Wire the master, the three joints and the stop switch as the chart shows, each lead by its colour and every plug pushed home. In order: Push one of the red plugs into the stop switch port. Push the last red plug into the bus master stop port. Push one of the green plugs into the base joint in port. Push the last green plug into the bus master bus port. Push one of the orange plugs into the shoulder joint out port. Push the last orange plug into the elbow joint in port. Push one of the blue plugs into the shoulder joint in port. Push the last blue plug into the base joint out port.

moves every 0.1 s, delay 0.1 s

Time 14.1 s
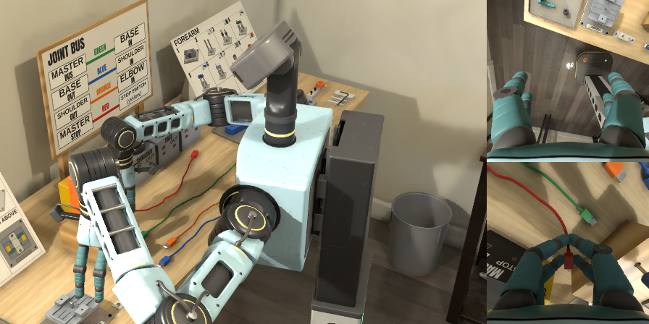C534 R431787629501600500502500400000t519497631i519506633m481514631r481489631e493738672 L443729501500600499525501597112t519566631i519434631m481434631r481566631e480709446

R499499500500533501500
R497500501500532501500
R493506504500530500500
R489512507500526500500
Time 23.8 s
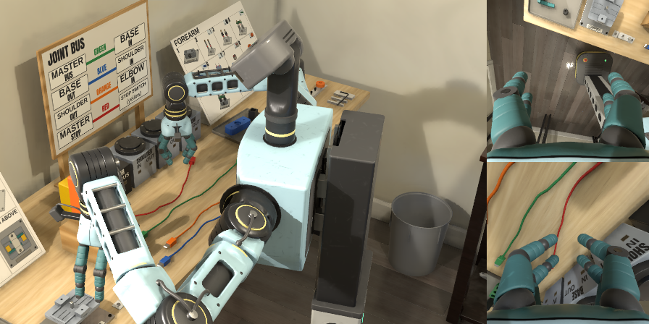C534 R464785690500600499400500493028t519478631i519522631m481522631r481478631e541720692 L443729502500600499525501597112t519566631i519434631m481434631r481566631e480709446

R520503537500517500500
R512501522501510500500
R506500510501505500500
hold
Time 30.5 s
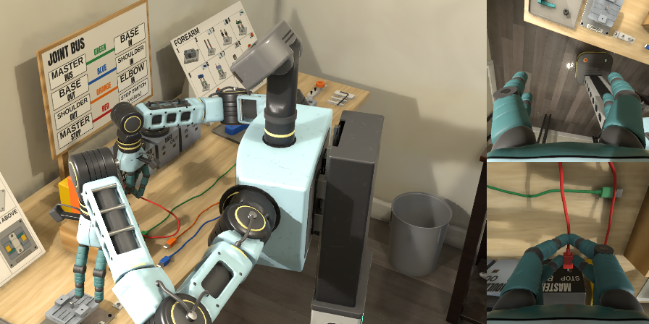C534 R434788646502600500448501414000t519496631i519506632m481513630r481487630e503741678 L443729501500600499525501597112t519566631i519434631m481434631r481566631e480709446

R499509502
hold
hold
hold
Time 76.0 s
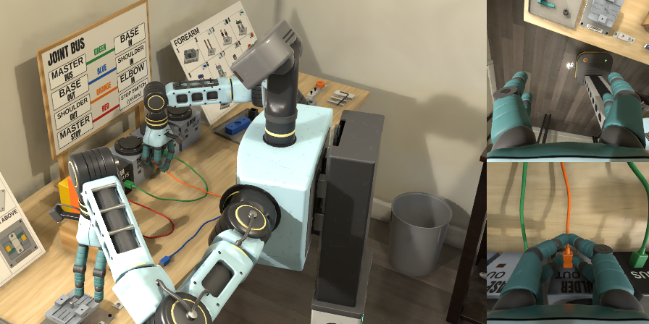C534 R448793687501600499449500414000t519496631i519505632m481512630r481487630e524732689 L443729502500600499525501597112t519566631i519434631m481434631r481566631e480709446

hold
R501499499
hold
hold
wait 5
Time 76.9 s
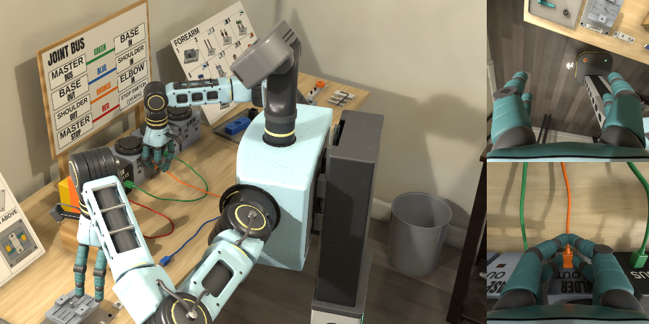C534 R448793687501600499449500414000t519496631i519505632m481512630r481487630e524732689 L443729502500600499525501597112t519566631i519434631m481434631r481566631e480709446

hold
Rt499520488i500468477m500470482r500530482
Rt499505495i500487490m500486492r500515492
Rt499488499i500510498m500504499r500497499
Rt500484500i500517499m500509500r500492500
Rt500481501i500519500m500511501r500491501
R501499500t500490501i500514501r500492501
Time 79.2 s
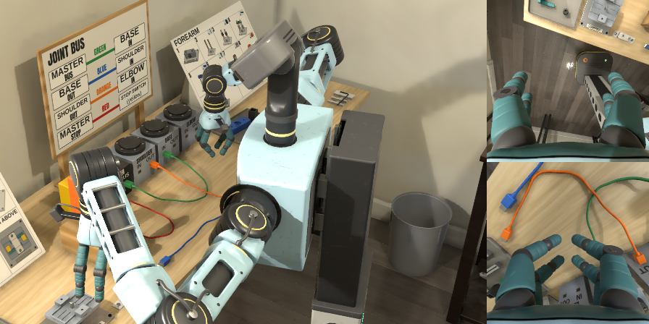C534 R493783694500600499404500473018t518482631i519516631m481517631r481483630e562697685 L443729502500600499525501597112t519566631i519434631m481434631r481566631e480709446

R563507516500535500500
R561507516499534500500
R554506514499529499500
R543504512500523499500
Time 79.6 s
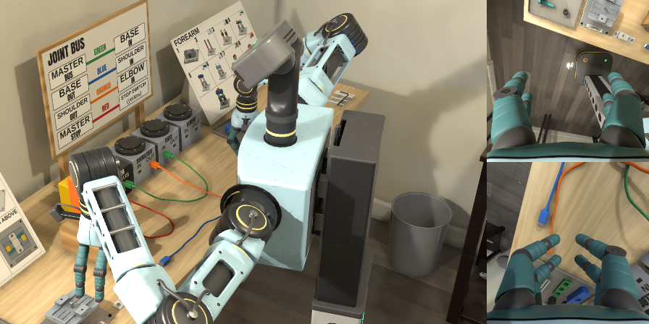C534 R513785699499600499400499509021t518481631i519519631m481519631r481482631e570688677 L443729502500600499525501597112t519566631i519434631m481434631r481566631e480709446

R528502508500515499500
R515501504
hold
hold
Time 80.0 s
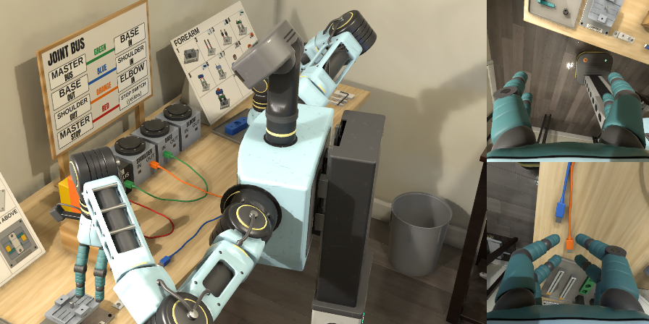C534 R522786701500600499403500526021t518481631i519519631m481519631r481481631e574684672 L443729502500600499525501597112t519566631i519434631m481434631r481566631e480709446

hold
hold
R500501500
R499508501499500500500
R498517502498500501500
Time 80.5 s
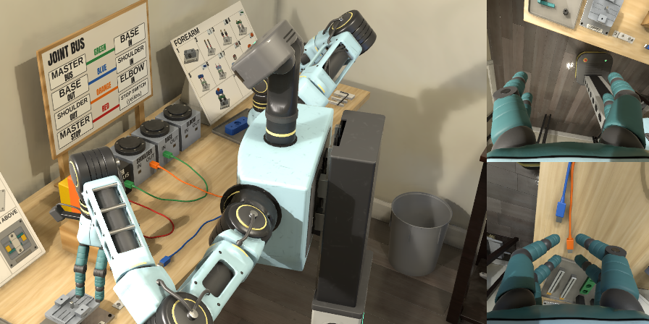C534 R522786701500600499403500526021t518481631i519519631m481519631r481481631e574684672 L443729502500600499525501597112t519566631i519434631m481434631r481566631e480709446

R497527502498500501500
R498532502498500501500
R499532502
R500527501
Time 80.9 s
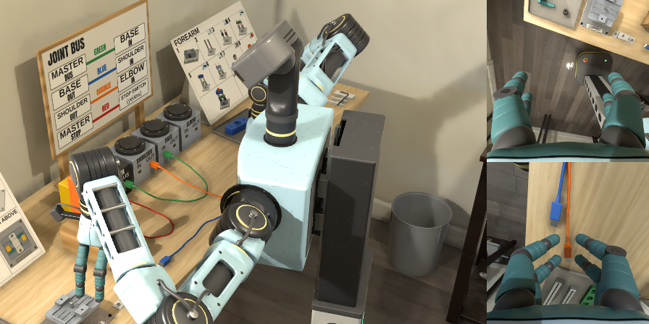C534 R521797702499600496403500526021t518481631i519519631m481519631r481481631e570690678 L443729502500600499525501597112t519566631i519434631m481434631r481566631e480709446

R501518500
Rt500505500i500495500m500495500r500505500
R501503499
Rt500505500i500495500m500495500
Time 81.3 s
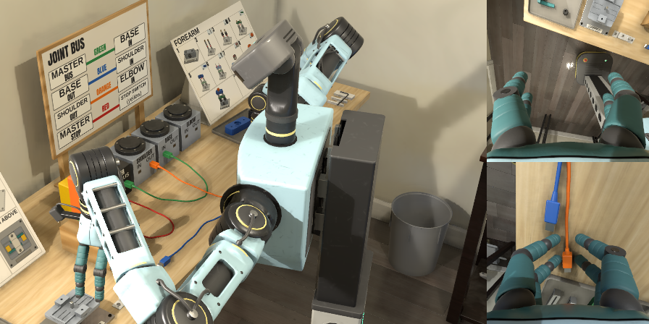C534 R521802702499600496403500526018t518483631i519517631m481517631r481483631e568692680 L443729502500600499525501597112t519566631i519434631m481434631r481566631e480709446

Rt500505500i500495500m500495500r500505500
Rt500505500i500495500m500499500r500501500
Rt500505500i500495500r500500499
Rt500505500i500495500r500500499
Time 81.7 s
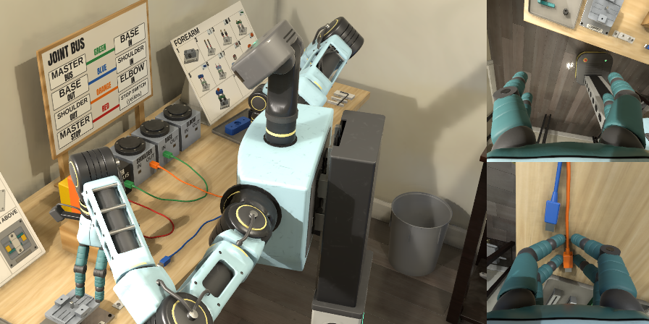C534 R521802702499600496403500526004t518490631i519511631m481515631r481485631e568692680 L443729502500600499525501597112t519566631i519434631m481434631r481566631e480709446

Rt500505500i500495500
Rt500505500i500495500
Rt500505500i500494500r500499500
Rt500506499i500493499
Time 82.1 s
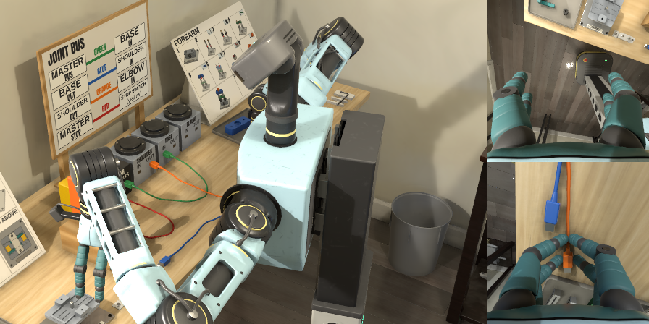C534 R521802702499600496403500526000t518493632i519508632m481515631r481484631e568692680 L443729502500600499525501597112t519566631i519434631m481434631r481566631e480709446

Rt500507499i500492499
Rt500508496i500488495m500491497r500509498
Rt500518490i500474485m500477489r500523490
Rt500526483i500463473m500465479r500535480
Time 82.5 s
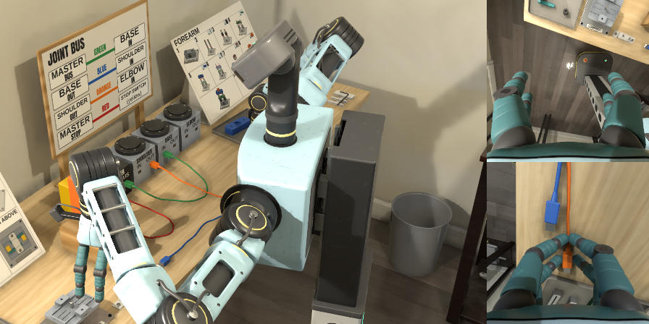C534 R521802702499600496403500526000t518494633i519508633m481514631r481485631e568692680 L443729502500600499525501597112t519566631i519434631m481434631r481566631e480709446

Rt500527482i500461470m500464476r500536477
Rm500465477r500535478
Rt500525483
Ri500462471
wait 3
R501499500500499500500
R499490500501497500500
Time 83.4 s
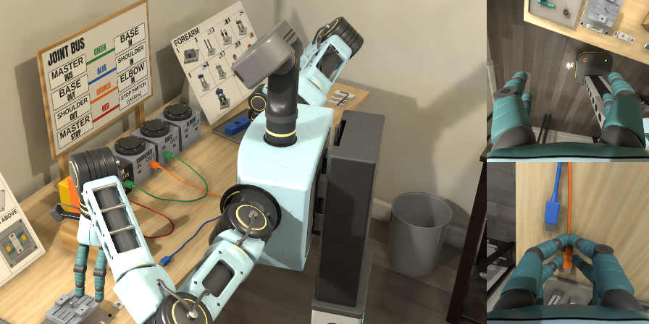C534 R521802702499600496403500526000t518496631i519506632m481512631r481487631e568692680 L443729502500600499525501597112t519566631i519434631m481434631r481566631e480709446

R496479501501495500500
R490467503502489500500
R485460506502483499500
R479464509502476500500
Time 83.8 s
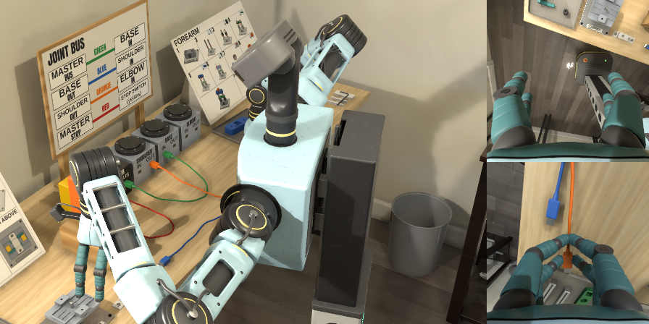C534 R518793703500600498401500514000t518496631i519506632m481512631r481487631e570689677 L443729502500600499525501597112t519566631i519434631m481434631r481566631e480709446

R474473511502471500500
R471485512501468500500
R470492511500467500500
R470496511500467500500
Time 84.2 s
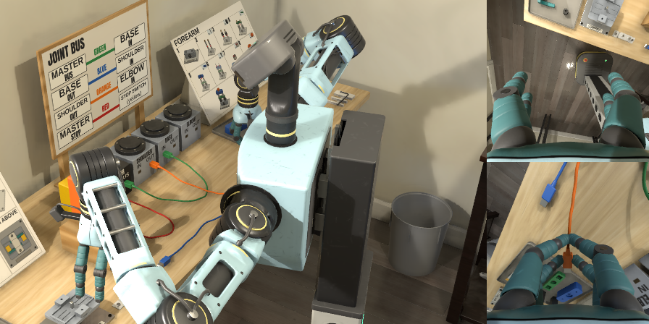C534 R508785708501600499402500478000t518497631i519506632m481512631r481487631e568692680 L443729502500600499525501597112t519566631i519434631m481434631r481566631e480709446

R470497511500467500500
R470498511501467500500
R469498511501467501500
R467501512500467501500
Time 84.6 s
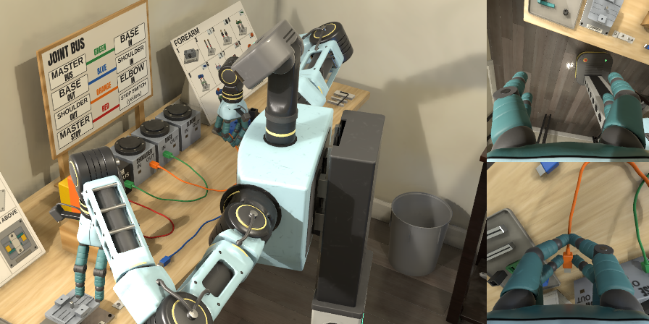C534 R497785712501600499419501441000t519497631i519506632m481512631r481487631e562699685 L443729502500600499525501597112t519566631i519434631m481434631r481566631e480709446

R466504513500468501500
R465510515501473500500
R466515516501479500500t500524484
R472518514501488501500
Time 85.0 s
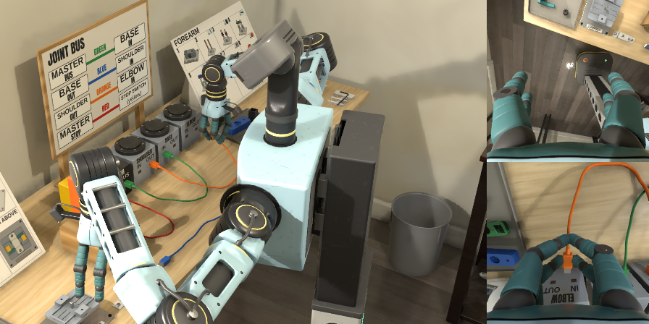C534 R486787717501600499441500419000t518497631i519506632m481512631r481487631e555706689 L443729502500600499525501597112t519566631i519434631m481434631r481566631e480709446

R479517511501494501500
R488511506
hold
hold
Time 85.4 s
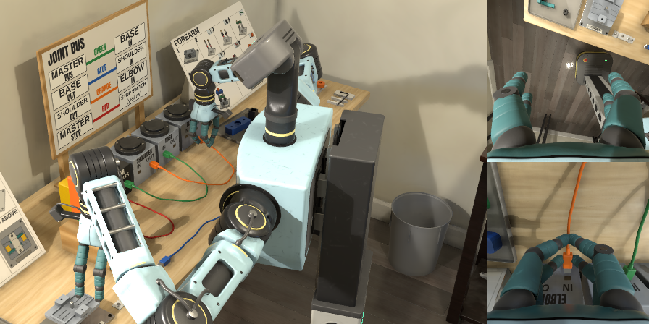C534 R479792721501600499448500414000t518497631i519506632m481512631r481487631e547715691 L443729502500600499525501597112t519566631i519434631m481434631r481566631e480709446

hold
hold
hold
hold
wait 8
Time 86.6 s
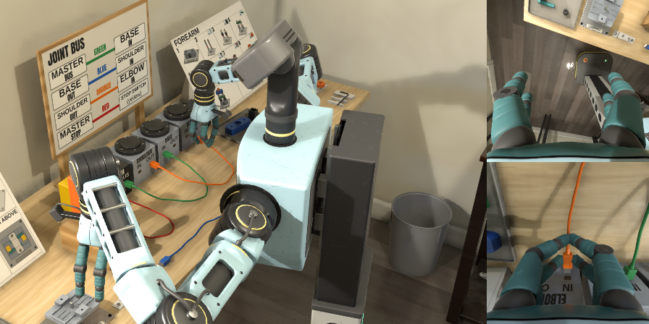C534 R479792721501600500448500414000t518497631i519506632m481512631r481487631e547715691 L443729502500600499525501597112t519566631i519434631m481434631r481566631e480709446

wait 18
R500500500
R498501502500499500500
R496501503500498500500
R495501504500498500500
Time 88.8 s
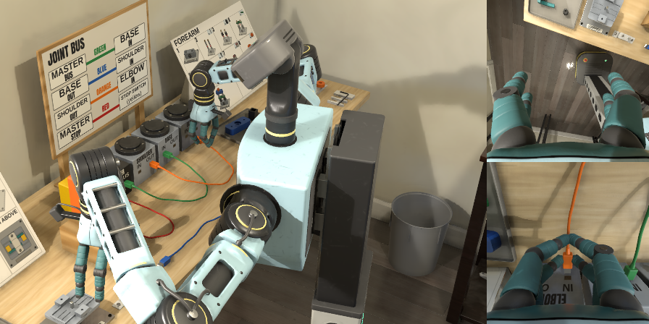C534 R478793722501600500449500414000t518497631i519506632m481512631r481487631e546716692 L443729502500600499525501597112t519566631i519434631m481434631r481566631e480709446

R495501503500498500500
R496502504500498500500
R495501503500498500500
R495500503
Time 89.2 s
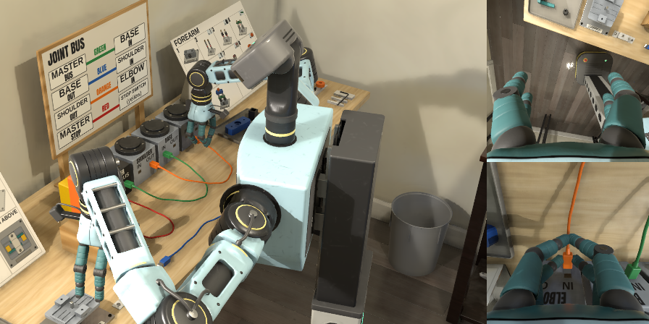C534 R476793723501600499451500413000t518497631i519506632m481512631r481487631e544717692 L443729502500600499525501597112t519566631i519434631m481434631r481566631e480709446

R495499503
R495500503
R495500503
R495499503
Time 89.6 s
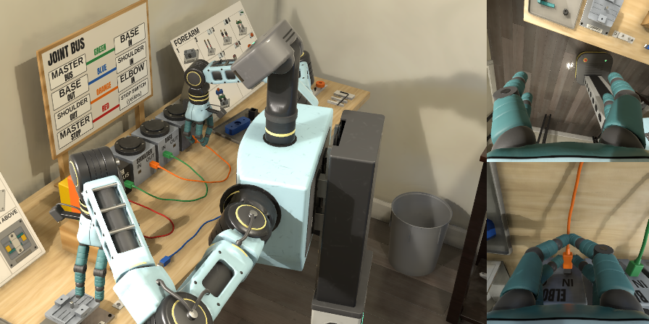C534 R474794724501600499452500412000t518497631i519506632m481512631r481487631e542719692 L443729502500600499525501597112t519566631i519434631m481434631r481566631e480709446

R495499503
R494499503
R493499504
R492500505
